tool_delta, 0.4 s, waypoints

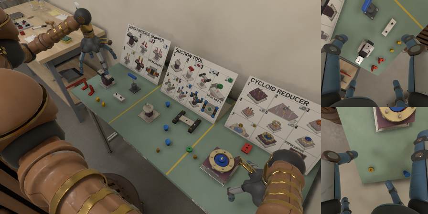R 295 776 239, 0 100 1, 99 0 -14, 123, tips 0 -77 179, 141 0 162, 0 66 179, -146 0 157. L -416 685 1018, 0 100 0, 59 0 -81, 195, tips 0 110 179, 110 0 179, 0 -110 179, -110 0 179. Base. Camera 900, -4 73 68, 100 6 0

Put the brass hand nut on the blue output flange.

R446528525500499500467t500517500i505500496m500481500r500500500 L500500500500500500500 B500500500
